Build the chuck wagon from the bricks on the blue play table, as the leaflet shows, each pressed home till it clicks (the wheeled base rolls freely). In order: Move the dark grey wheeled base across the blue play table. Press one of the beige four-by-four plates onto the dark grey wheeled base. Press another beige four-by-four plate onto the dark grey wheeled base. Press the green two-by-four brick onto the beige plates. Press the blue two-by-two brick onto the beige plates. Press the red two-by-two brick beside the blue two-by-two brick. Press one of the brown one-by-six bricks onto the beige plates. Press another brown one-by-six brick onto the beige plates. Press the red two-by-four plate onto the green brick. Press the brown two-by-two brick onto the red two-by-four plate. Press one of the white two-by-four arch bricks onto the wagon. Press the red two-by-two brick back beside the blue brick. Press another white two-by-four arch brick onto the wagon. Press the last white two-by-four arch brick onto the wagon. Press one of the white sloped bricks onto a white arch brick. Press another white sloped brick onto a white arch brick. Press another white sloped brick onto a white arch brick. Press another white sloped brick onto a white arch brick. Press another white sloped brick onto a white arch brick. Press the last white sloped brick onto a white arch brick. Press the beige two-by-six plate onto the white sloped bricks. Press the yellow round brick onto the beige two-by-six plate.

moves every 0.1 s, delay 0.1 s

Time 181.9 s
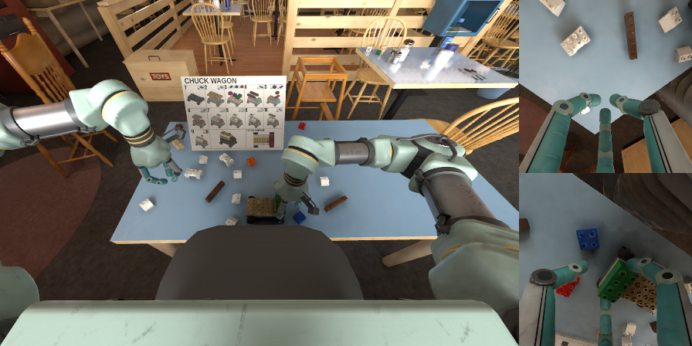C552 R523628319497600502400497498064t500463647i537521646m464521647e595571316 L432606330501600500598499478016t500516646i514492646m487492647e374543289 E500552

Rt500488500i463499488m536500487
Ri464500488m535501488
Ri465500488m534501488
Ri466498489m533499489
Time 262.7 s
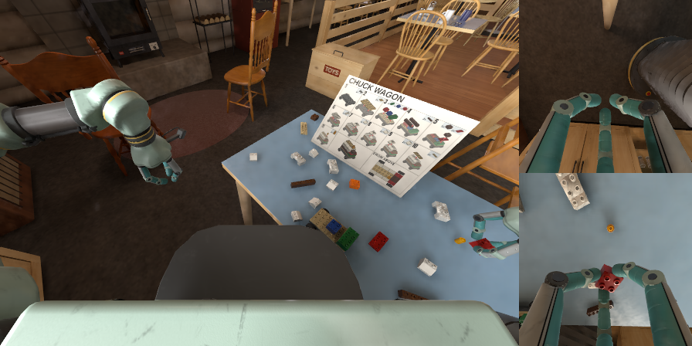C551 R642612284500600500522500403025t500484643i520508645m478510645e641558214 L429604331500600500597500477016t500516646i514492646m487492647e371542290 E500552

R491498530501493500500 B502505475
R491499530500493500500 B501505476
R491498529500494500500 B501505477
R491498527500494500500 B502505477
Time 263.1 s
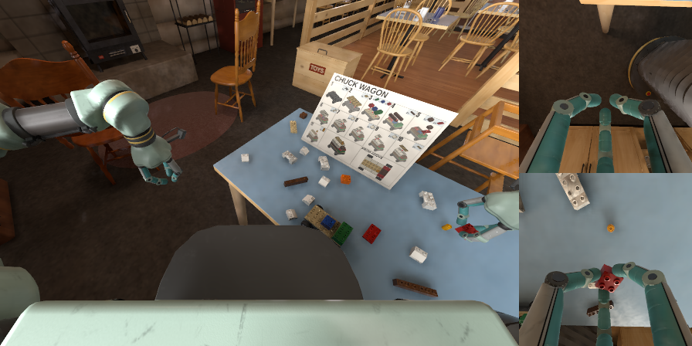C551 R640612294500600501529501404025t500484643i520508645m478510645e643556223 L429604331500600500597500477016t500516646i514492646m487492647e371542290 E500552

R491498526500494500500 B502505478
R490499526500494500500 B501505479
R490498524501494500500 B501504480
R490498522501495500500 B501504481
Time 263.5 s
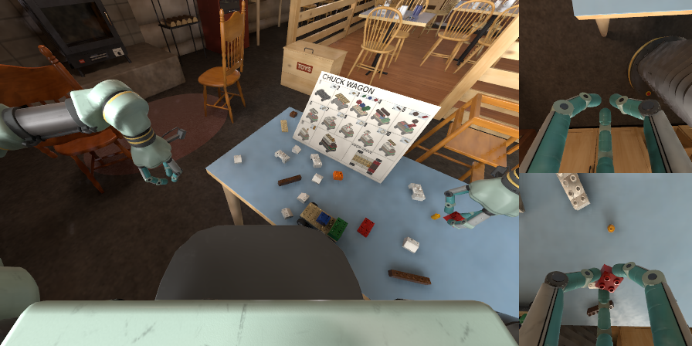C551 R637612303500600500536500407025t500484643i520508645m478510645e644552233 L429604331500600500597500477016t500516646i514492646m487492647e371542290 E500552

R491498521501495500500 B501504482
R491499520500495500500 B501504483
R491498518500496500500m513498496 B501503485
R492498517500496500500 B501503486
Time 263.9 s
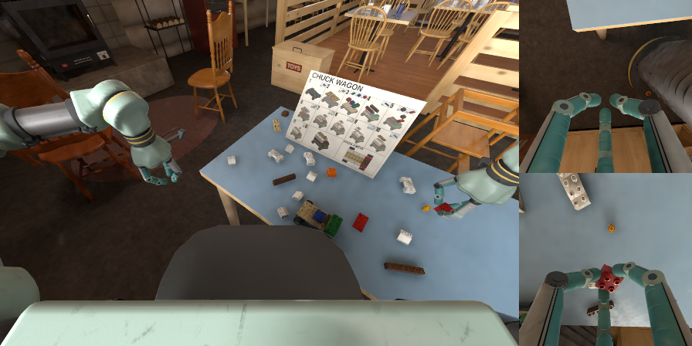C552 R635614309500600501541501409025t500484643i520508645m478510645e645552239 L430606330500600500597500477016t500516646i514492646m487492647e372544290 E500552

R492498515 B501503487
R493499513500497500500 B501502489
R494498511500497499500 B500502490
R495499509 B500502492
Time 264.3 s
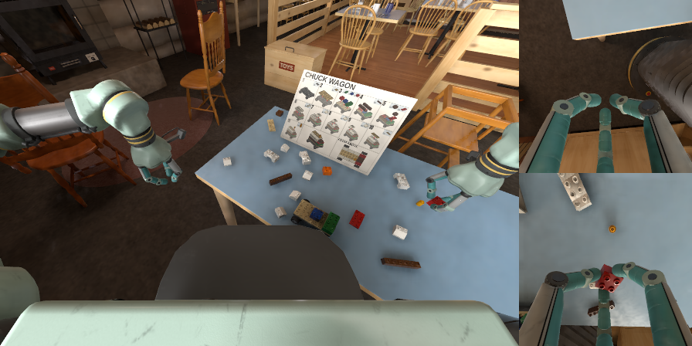C552 R632614314500600501544501410026t500484643i520508645m478510646e644551245 L430606330500600500597500477016t500516646i514492646m487492647e372544289 E500552

R495498507501498500500 B500502493
R495498506501498500500 B501501495
R497498505 B500501496
R498499503500499500500
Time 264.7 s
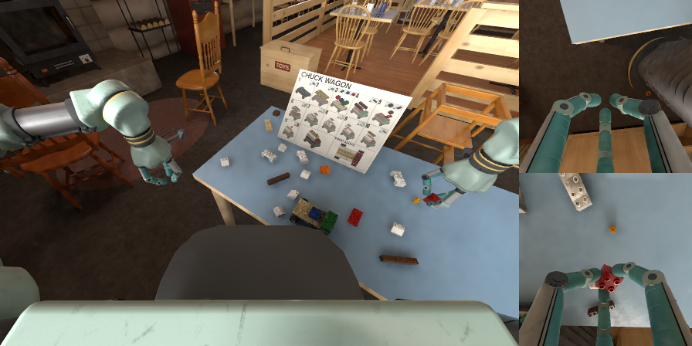C552 R631614317500600501546501411026t500484643i520508645m478510646e644550248 L429606330500600500597500477016t500516646i514492646m487492647e372544290 E500552

hold
R498498500 B501500499
R498498502 B501500497
R497498504500499500500m514498495 B500500495
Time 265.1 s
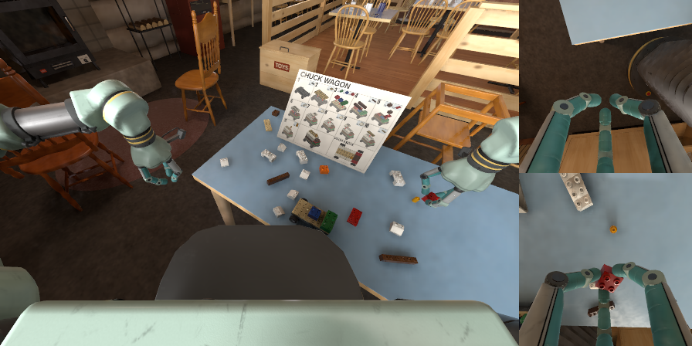C552 R631614318500600501547501412026t500484643i520508645m478510646e644550249 L429606330500600500597500477016t500516646i514492646m487492647e372544290 E500552

R496498505 B500501494
R495498506500498500500 B501501493
R494498508500498500500 B501502491
R493499511500497500500 B501502490
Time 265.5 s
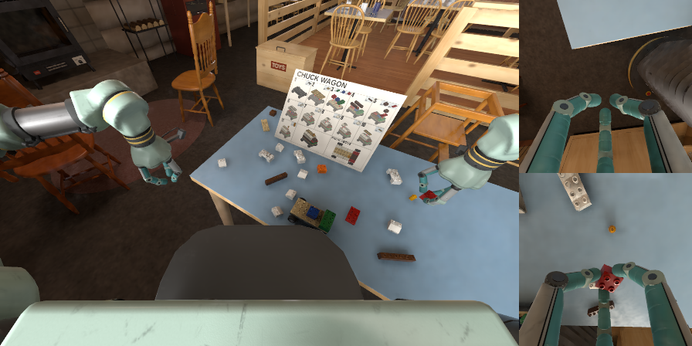C552 R630614320500600501548501412026t500484643i520508645m478510646e643549251 L430606330500600500597500477016t500516646i514492646m487492647e372544290 E500552

R491499511500497500500 B501502488
R490498513500496500500i487499495 B501502487
R490498514500496500500 B501502486
R488498515501496500500 B501502485
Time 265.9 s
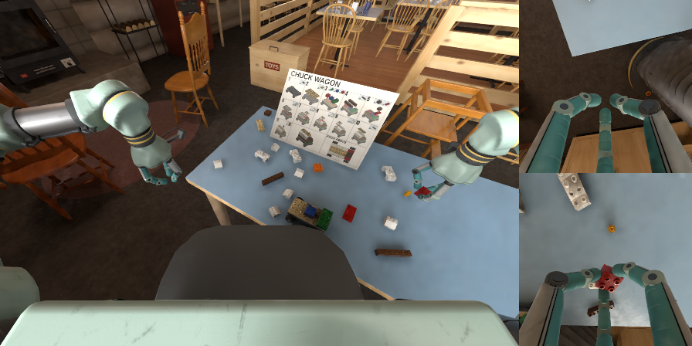C552 R628614322500600500551500414026t500484643i520508645m478510646e643548253 L430606329500600500597500477016t500516646i514492646m487492647e372544289 E500552

R487498516501496500500 B501502483
R486499518501495500500e493492523 B502503481
R485498519500495500500 B502503481
R484498520500494500500 B502503480
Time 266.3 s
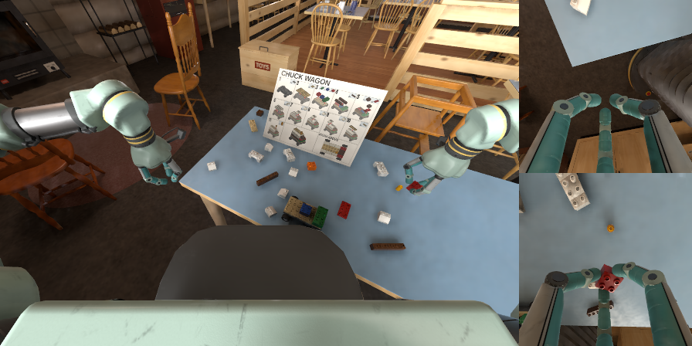C552 R624614327500600501555501416026t500484643i520508645m478510646e642547259 L431606330500600500597500477016t500516646i514492646m487492647e372544289 E500552

R483498520500494500500 B502503479
R482499520500494500500 B502504478
R481499521500494500500 B502504477
R479498522500494500500 B502503477
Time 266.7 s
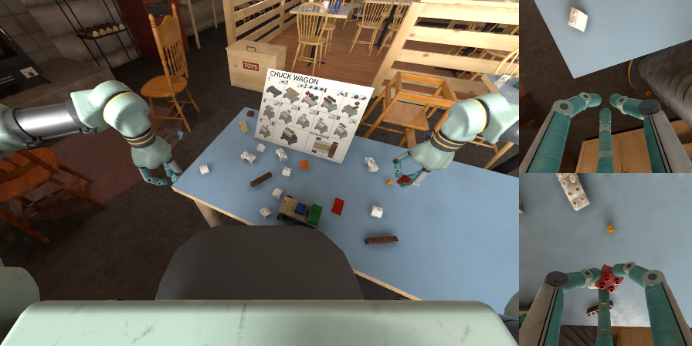C552 R619614334500600501560501420026t500484643i520508645m478510646e639545266 L431607330500600500597500477016t500516646i514492646m487492647e372544289 E500552

R479498522501494500500 B502503476
R478498523501494500500 B502504476
R478499522501494500500 B502504475
R476498522500493500500 B502504475
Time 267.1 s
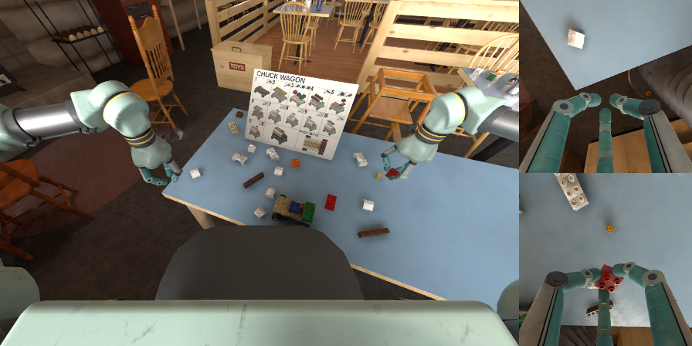C552 R613617341500600501565501424026t500484643i520508645m478510646e636547274 L431609329500600500597500477016t500516646i514492646m487492647e372546287 E500552

R476499522500493500500 B502504475
R476498522500493500500 B502504475
R475498521500493500500 B502504474
R474498521500493500500 B502504474
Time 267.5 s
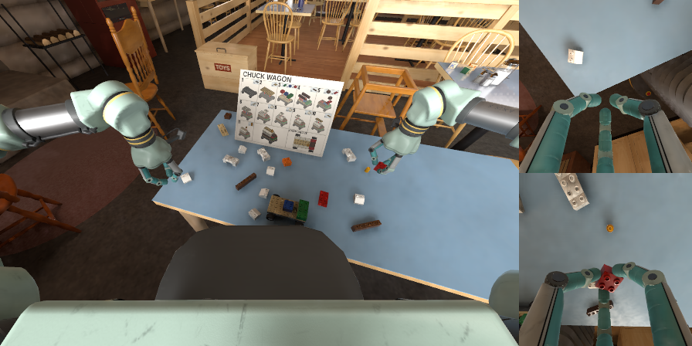C552 R606617348500600501571501429026t500484643i520508645m478510646e631546283 L431609329500600500597500477016t500516646i514492646m487492647e372546287 E500552

R474499520501493500500 B503504475
R474499520501493500500 B503503475
R474499519501494500500 B502503475
R475499518500494500500 B502504476
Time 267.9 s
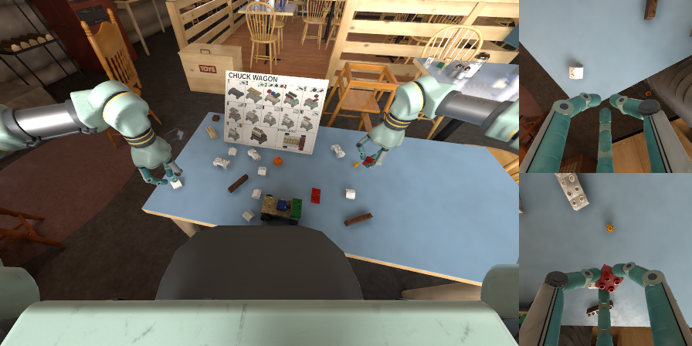C552 R598617355500600501576501435026t500484643i520508645m478510646e626546290 L431609329500600500597499477016t500516646i514492646m487492647e373546287 E500552

R475498516500494500500 B502504477
R474498516500493500500 B502503477
R475499515500494500500 B502503478
R477499514500494500500 B502504479
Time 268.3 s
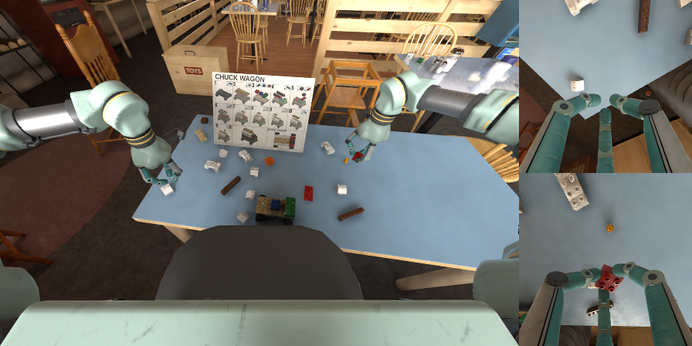C552 R591613361500600501579501439026t500484643i520508645m478510646e620541297 L431605330500600500597499476016t500516646i514492646m487492647e372542290 E500552

R477499514501494500500 B502503480
R477498513501494500500 B501503480
R478498512501495500500 B501503481
R480498510500495500500 B501503483
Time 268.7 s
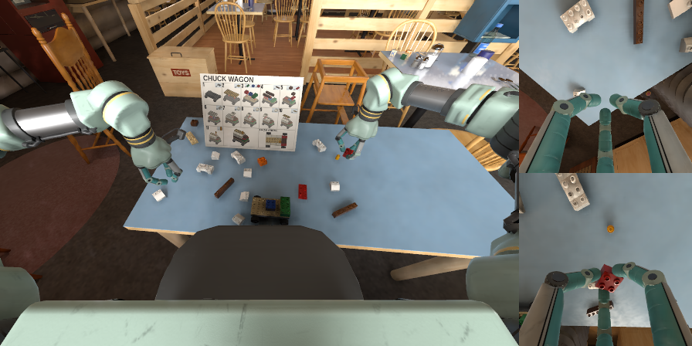C552 R583613365500600501583501445026t500484643i520508645m478510646e614541302 L431605330500600500597500476016t500516646i514492646m487492647e372542289 E500552

R480498509500496500500 B502502484
R482499508500496500500 B502502485
R484499508500496500500 B501502486
R485499506 B501502488
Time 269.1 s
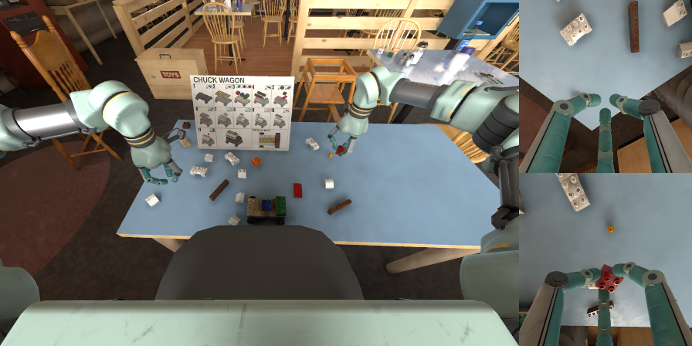C552 R577613369500600501586501449026t500484643i520508645m478510646e609541306 L430605330500600500597499476016t500516646i514492646m487492647e372542290 E500552

R487498505500497500500 B501502489
R488498504500497500500 B501502491
R490499504 B500501492
R492499503500498500500 B500501494
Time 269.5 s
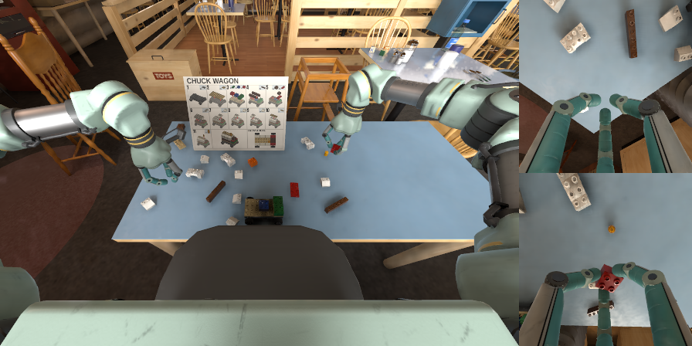C552 R572613371500600500588500452026t500484643i520508645m478510646e605541309 L430605330500600500597499476016t500516646i514492646m487492647e372542290 E500552

R494499502 B501501495
B501500497
R496499501 B500500498
hold
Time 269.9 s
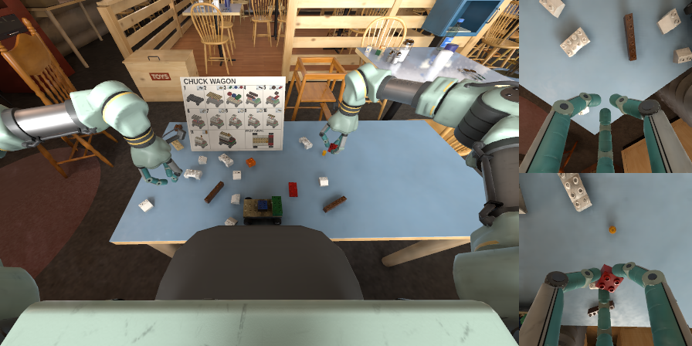C552 R570613372500600500588500453026t500484643i520508645m478510646e603542310 L430605330501600500597499477016t500516646i514492646m487492647e372542290 E500552

hold
R500498498
hold
hold
R494499495
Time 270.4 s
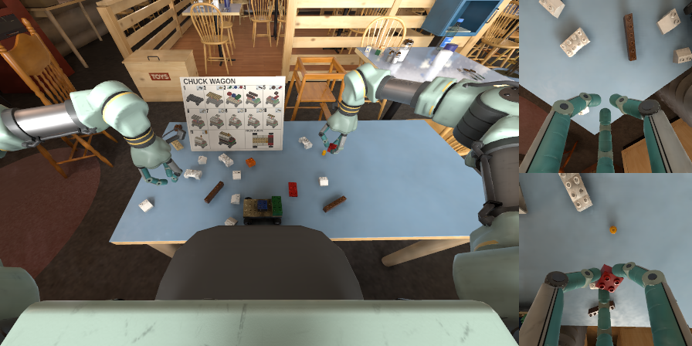C552 R570613372500600500588500453026t500484643i520508645m478510646e603542311 L430605330500600500597499477016t500516646i514492646m487492647e372542290 E500552

R487499490
R477498483500499500500
R469498478499497499500
R460498473499495499500
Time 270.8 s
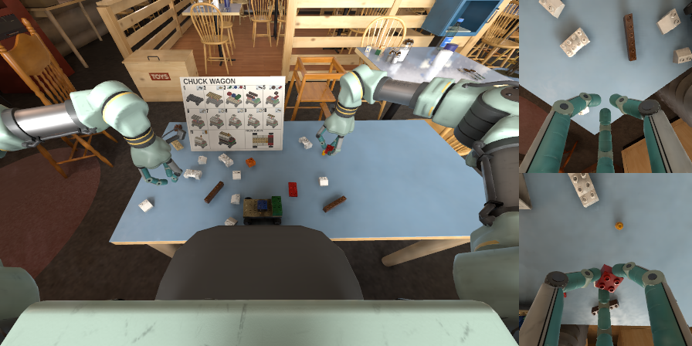C552 R565613369500600500589500454026t500484643i520508645m478510646e603541310 L430605330500600500597499477016t500516646i514492646m487492647e372542289 E500552

R454500470499494499500
R451500468499493499500
R450501466499492499500
R451500465499492499500
